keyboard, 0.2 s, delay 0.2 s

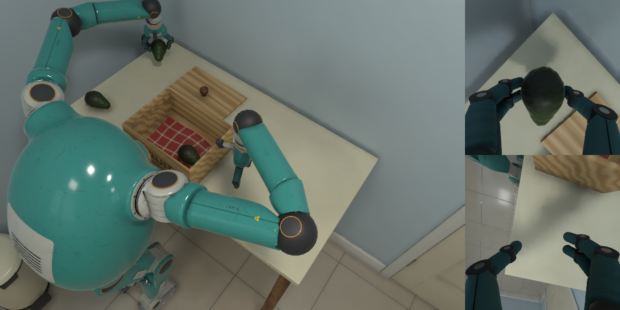R 81 944 588, 0 100 0, 30 0 95, 65, tips 0 -42 145, 12 41 146, -12 41 146. L -253 1034 1260, -2 96 28, 100 0 9, 58, tips 0 39 145, 12 -36 146, -12 -36 147. Base. Camera 1135, 5 82 57, 100 -6 0

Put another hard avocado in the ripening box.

L> d5 r21 s23 e3 x15
